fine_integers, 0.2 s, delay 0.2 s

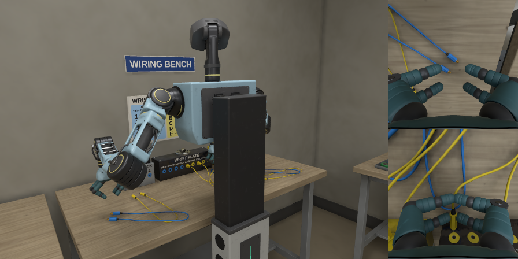R 431 -315 41, -9 1 -100, -2 100 1, 0, tips 19 -4 109, 19 7 109, -19 12 107, -19 -12 107. L 246 392 103, -8 0 -100, 0 100 0, 34, tips 19 25 110, 19 -25 110, -19 -25 110, -19 25 109. Base. Camera -791 663 574, 81 -55 -19, -56 -83 -3
43084,-31489,4095,381,-30562,-189,0,1857,-430,10924,1857,716,10939,-1857,1151,10728,-1857,-1160,10735,24597,39178,10274,10,-30582,21,3428,1857,2534,10961,1857,-2514,10953,-1857,-2516,10953,-1857,2512,10949,0,0,0

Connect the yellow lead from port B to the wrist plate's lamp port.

43312,-31373,4042,384,-30600,-43,0,1857,459,10193,1857,-677,9815,-1857,42,9952,-1857,-31,9948,24490,39169,10294,10,-30589,40,3423,1857,2505,11029,1857,-2522,10959,-1857,-2522,10959,-1857,2526,10957,7,-1,5
